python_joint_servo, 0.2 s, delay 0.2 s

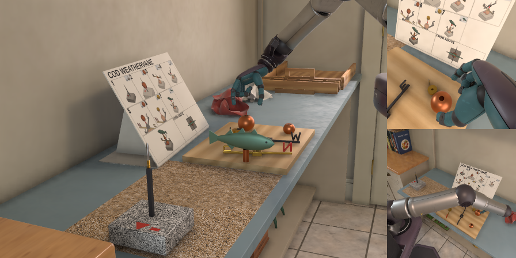R joints 75 73 10 51 40 68 -71, 397 -499 912, 9 49 -87, 98 -17 0, 47, tips 15 5 124, 16 89 125, 6 44 74, -10 40 66, -22 39 60. Torso joints 755. Base. Camera 557 988 1257, 1 -96 -28, -100 0 -3
arm.servo_j([1.313, 1.267, 0.170, 0.891, 0.704, 1.180, -1.246])
arm.gripper.move(0.047)
arm.move_thumb(0.015, 0.005, 0.124)
arm.move_index(0.016, 0.089, 0.125)
arm.move_middle(0.006, 0.044, 0.074)
arm.move_ring(-0.010, 0.040, 0.066)
arm.move_little(-0.022, 0.039, 0.060)
torso.move(0.755)
base.move(0.000, 0.000, 0.000)

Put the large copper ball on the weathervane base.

arm.servo_j([1.306, 1.348, 0.188, 0.920, 0.714, 1.090, -1.316])
arm.move_middle(0.006, 0.043, 0.074)
arm.move_little(-0.021, 0.039, 0.060)
